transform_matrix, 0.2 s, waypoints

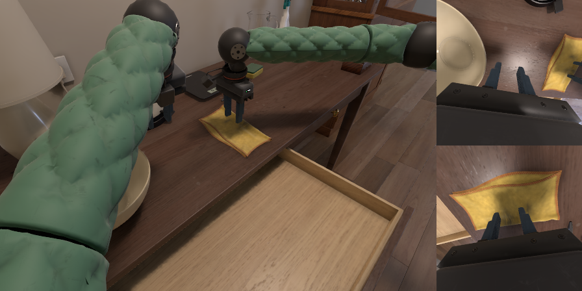R 920 -24 817, 0 0 -100, 100 -7 0, 40. L 921 226 922, 26 -2 -97, -10 -100 0, 34. Camera 488 441 1228, 56 -52 -64, -69 -72 -2
right matrix: 0.074 0.997 0.003 0.920 0.997 -0.074 -0.003 -0.024 -0.002 0.003 -1.000 0.817; gripper: 0.040
left matrix: 0.962 -0.096 0.257 0.921 -0.093 -0.995 -0.025 0.226 0.258 0.000 -0.966 0.922; gripper: 0.034

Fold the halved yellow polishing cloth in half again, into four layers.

right matrix: 0.075 0.997 0.002 0.921 0.997 -0.075 -0.003 -0.024 -0.003 0.002 -1.000 0.776
left matrix: 0.964 -0.103 0.246 0.921 -0.100 -0.995 -0.023 0.226 0.247 -0.003 -0.969 0.921
